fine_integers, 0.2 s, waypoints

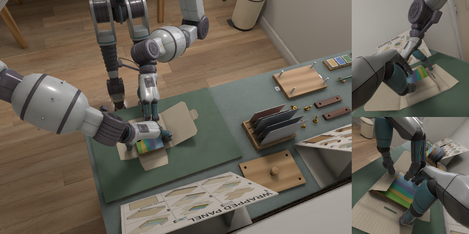R 627 -42 31, 1 3 -100, -6 100 3, 119, tips 22 -13 151, 30 130 153, 6 130 154. L 550 -23 76, 44 -14 -89, -90 -4 -44, 32, tips 21 -31 153, 29 -84 155, 6 -84 155. Base. Camera 1029 -133 940, -46 22 -86, 30 95 8
62737,-4162,3102,-890,31251,467,11900,2203,-1295,15075,2996,12990,15339,560,13023,15438,55049,-2299,7575,-20277,20074,-6199,3182,2134,-3141,15290,2936,-8372,15461,615,-8353,15471,0,0,0

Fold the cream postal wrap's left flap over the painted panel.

62608,-4397,1417,-903,31397,30,10754,2232,-896,15163,2993,12915,15374,561,12441,15671,55328,-2292,6774,-20287,20089,-6189,3166,2121,-3120,15264,2921,-8305,15454,620,-8327,15424,-3,2,0
